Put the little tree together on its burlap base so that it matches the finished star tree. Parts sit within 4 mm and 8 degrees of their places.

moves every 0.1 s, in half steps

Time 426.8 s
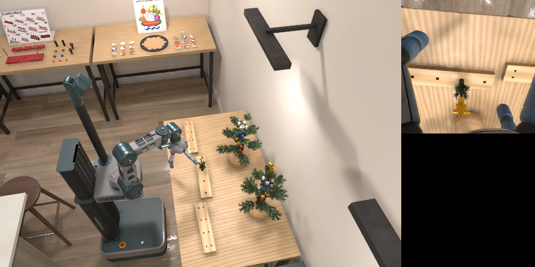C551 R466861499507600507546491588142t500420657i624500638m500581658r375500638e405789452

R539496491514442479500t500512500m500490499
R541502489514436475500t500513500m500489500
R541506491512434471500t500513500m500488500
R541510491511436467500t500512500m500488500
R541512489509438465500t500512500m500488500
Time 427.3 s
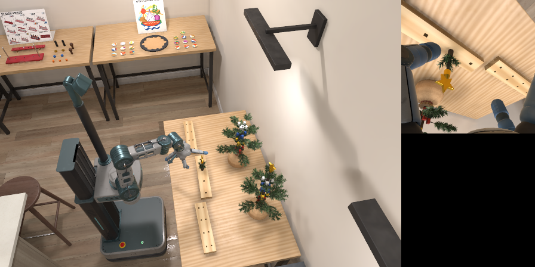C551 R478862498521594526485476596106t500440657i624500638m500565658r375500638e402789447

R541514487507438463500t500512500m500488500
R541518489503440460500t500512500m500488500
R541524489502442458500t500512500m500488500
R539528489500446458500t500512500m500488500
R537532489501454462500t500512500m500488500
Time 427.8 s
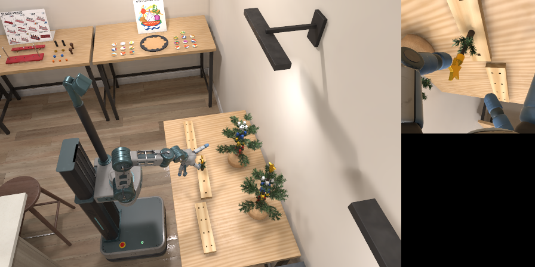C551 R489868495535583543432491573070t500459657i624500638m500548658r375500638e403789445

R528534494499468470500t500512500m500488500
R516532497498480480500t500512500m500487500
R506520499t500512500m500487500
R502508500t500512500m500487500
Rt500505500m500487500
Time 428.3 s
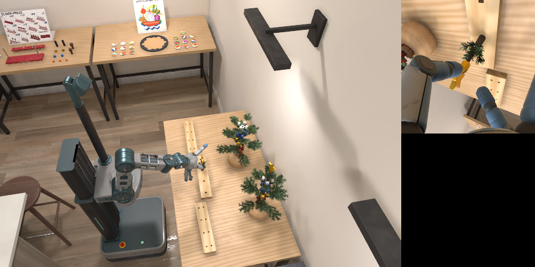C551 R492873494539579548422500563033t500477658i624500638m500529658r375500638e406791444

Rt500505500m500488500
Rt500504499i499500501m500495498r501500501
Rt500503500i500500501m500495500
R500502502t500503499i499500501m500495498
R507516509502498500500t500500501i501500500m500498500
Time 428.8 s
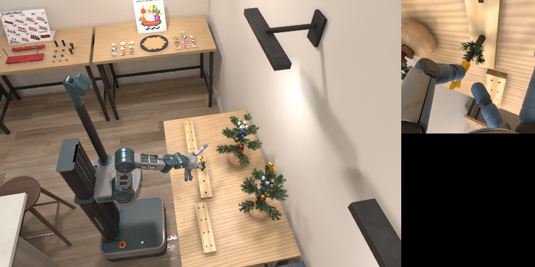C551 R492873495539579548423500563018t500482657i623500639m500519657r376500638e406791444

R514532519
R520542524m500501501r500500499
R520544526
R520540526
R518536523t500500499
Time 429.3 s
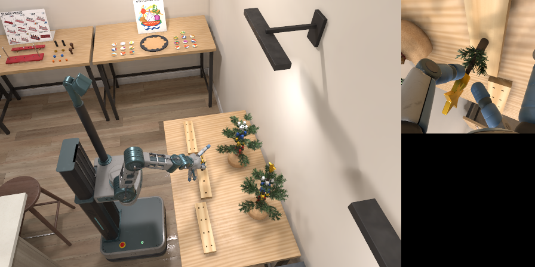C551 R497884501538579549422499562020t500481658i624500638m500519658r377500638e416793448

R513530517r501500501e523516510
R509522511r501500502
R504510504
Rr499500499
hold
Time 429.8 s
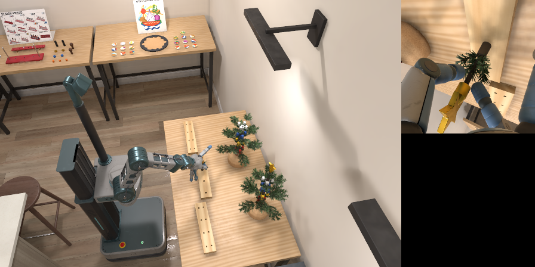C551 R499888503538579549422499563020t500481657i624500638m500519658r377500639e420796450

R500500500
Rt500504500m500495500
hold
Rt500504500m500495500
Rt500504500m500495500
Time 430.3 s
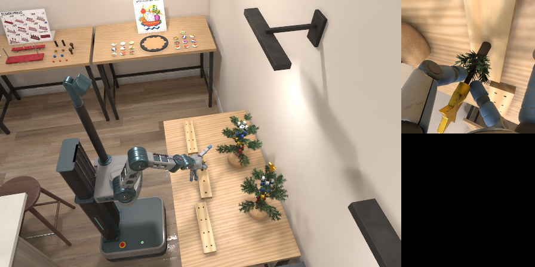C551 R499888503538579549422499563011t500485657i624500638m500515658r376500638e420796450

Rt500504500m500495500
Rt500504500m500495500
Rt500505500
Rt500502498i499500501m500495497
Rt500505497i496500504m500490494r504500503
Ri493500506r507500506
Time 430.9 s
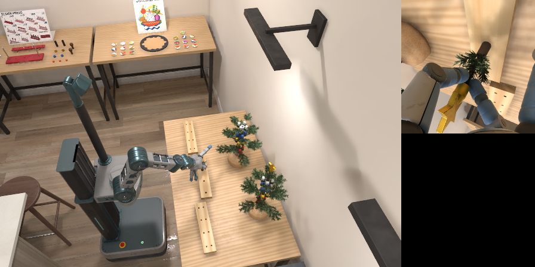C551 R499888503538579549422499563004t500488657i623500639m500511658r377500639e420796450

Rt500506497i493500506m500490495
Ri493500506r507500505
Ri493500505r507500505
Rt500506497i493500505r507500505
Ri493500505r507500505
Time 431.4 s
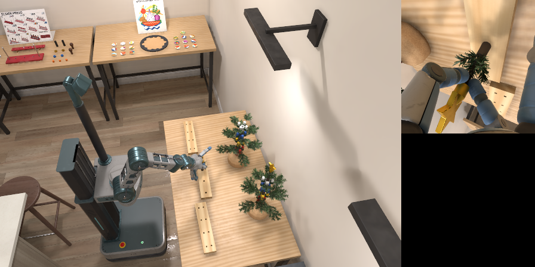C551 R499888503538579548422499563003t500489657i613500648m500510657r387500647e420796450

R500496500i493500505r507500505
R498484500i493500504r507500504
R498466500i497500502r507500504
R498444502500502500500
R498426504500504500500i498500501r506500503
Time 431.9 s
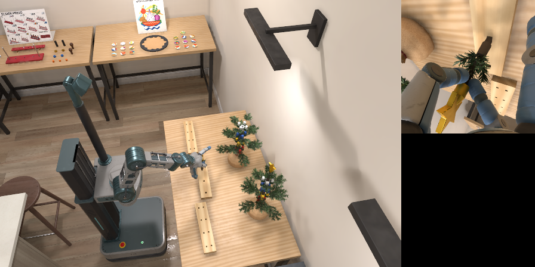C551 R499881503539579548423499563003t500489657i606500652m500510657r397500653e417794449

R503414508498506500500t500507497i499500500m500490495
R507408509498510502500m500489494r504500502
R507404509498514502500t500508496i498500501m500487493r503500501
R505402512498516502500t500509495i496500502m500486492
R505402512498518502500m500484491
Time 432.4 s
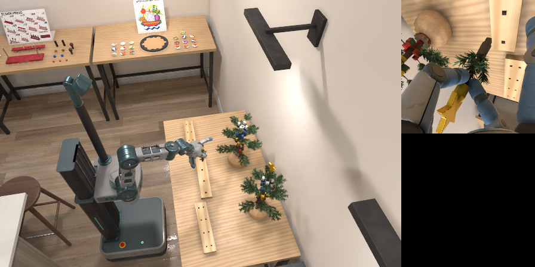C551 R500857505543580543430499571002t500489657i603500653m500510657r403500656e408790449

R507402515496520502500t500509495
R509404517496520502500i497500501
R510404519498520502500i497500501
R512406519498522500500
R511408517498524498500
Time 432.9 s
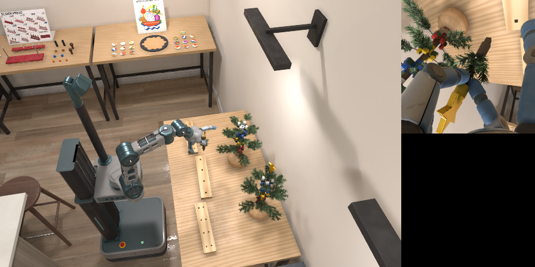C551 R502831509548581533444500583002t500490657i598500655m500510657r403500656e409789453

R510408519498524498500
R508412519500524498500
R505434518500518500500
R505458514498512500500
R505470510498510498500
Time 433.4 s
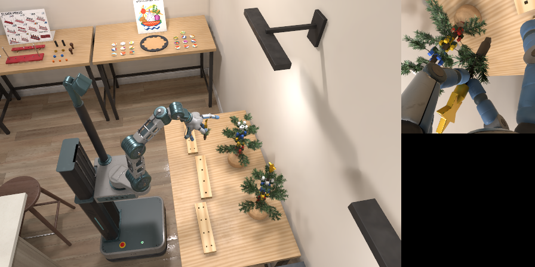C551 R504811513554581524459500591001t500490657i598500655m500510657r403500656e415789464

R507472507498510498500e525500562
R507472507498510498500e527500578
R507476509498508498500e518500595
R505478512498508498500e504500600
R503478512498510498500e492498597
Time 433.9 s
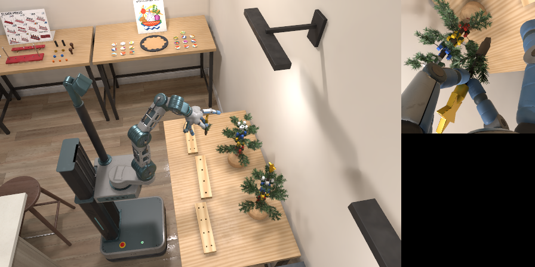C551 R505803515556580521466499594001t500490657i598500655m500510657r403500656e419789483

R503478508498510498500e485498588
R503478508498508498500e482500578
R504478506498508498500e486500567
R504478506498510498500e489500557
R504476506498510498500e490500549
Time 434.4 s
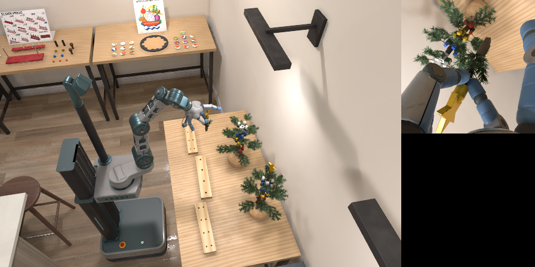C551 R505797517558580516473500596001t500490656i598500655m500510657r403500656e416789502

R504470506500512498500e496504545
R502468506500514496500
R502480502
hold
hold
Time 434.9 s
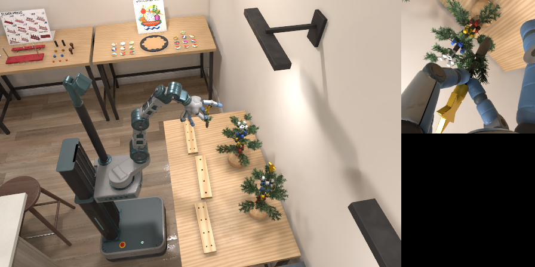C551 R506791519561579511481501598001t500490656i598500655m500509657r403500656e416789510

hold
B501500500
B510500500
B524500500
B539500499
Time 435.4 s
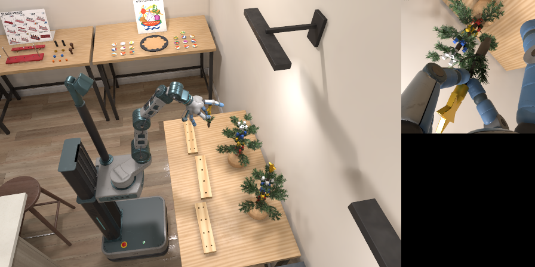C551 R510790519561578511481501598001t500490656i598500655m500509657r403500656e421789510

B549500499
B553500499
B551500499
B544500499
B533500499
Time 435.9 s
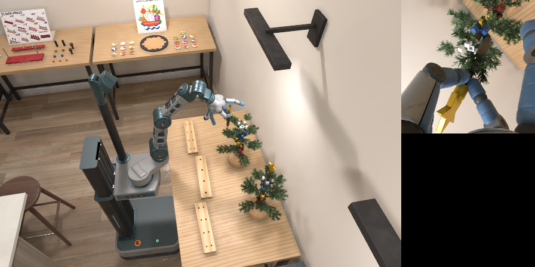C551 R538791522561579511481501598001t500490656i598500655m500509657r403500656e448789513

B518500500
hold
hold
hold
hold
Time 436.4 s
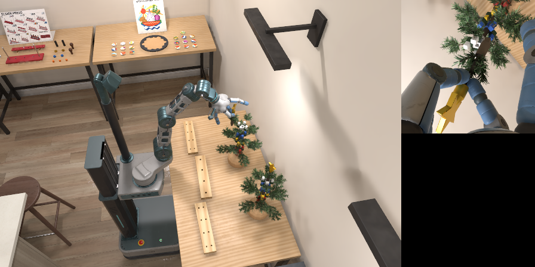C551 R542791522561578511481501598001t500490656i598500655m500509657r403500656e452789514

R510490505
R521480508502502500500
R549488514
R572500516504502500500
R574516516506502499500
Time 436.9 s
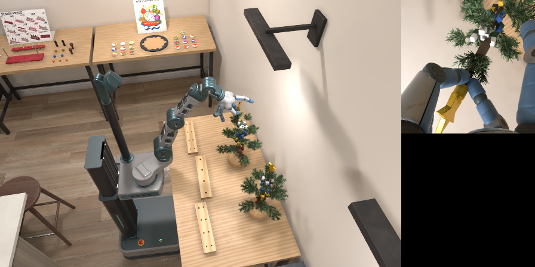C551 R551789525561579511483500598000t500490656i598500655m500509657r403500656e467794514

R561526515506502499500
R535528513e515510511
R512528505e485498517
R500518500e479494514
Re488496505
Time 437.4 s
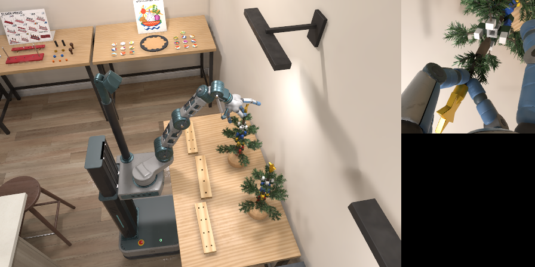C551 R559796527561578513483497599000t500490656i598500655m500509657r403500656e470796516

hold
hold
R498508502
R496516500498500498500
R496514500
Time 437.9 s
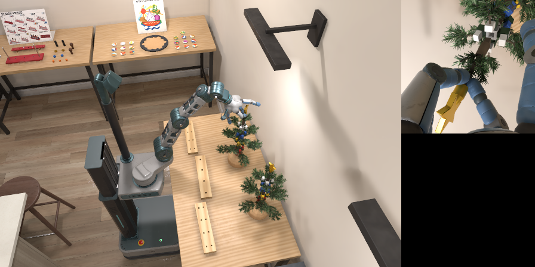C551 R559797527561578512483498599000t500490656i598500655m500509657r403500656e468795517

R498506498498500500500
hold
hold
hold
R500502500
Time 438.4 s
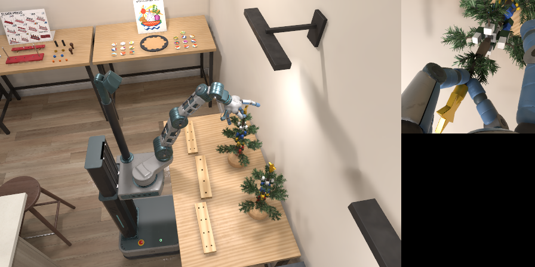C551 R559798527561578512483499599000t500490656i598500655m500509657r403500656e468795517

R500506498
R500508498
R500508498
R500508498
R498508498
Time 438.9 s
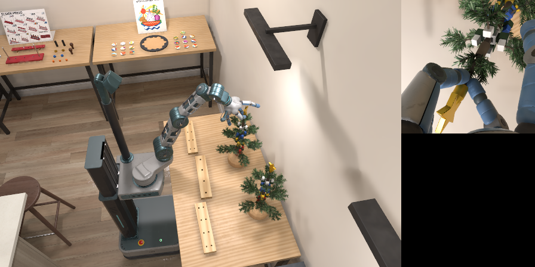C551 R559800526561578512483498599000t500490656i598500655m500509657r403500656e468795518

R498508500
R498508500
R498508500
R498508500
R500508502
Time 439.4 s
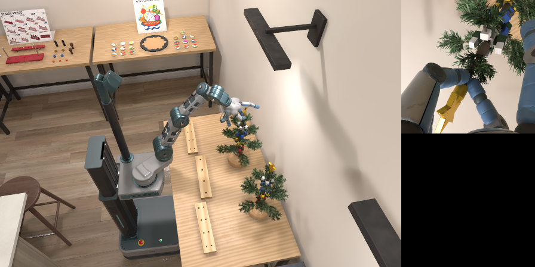C551 R559802527561578512483498599000t500490656i598500655m500509657r403500656e469796520

R500510502
R500512500
R500512500
R500508500
hold
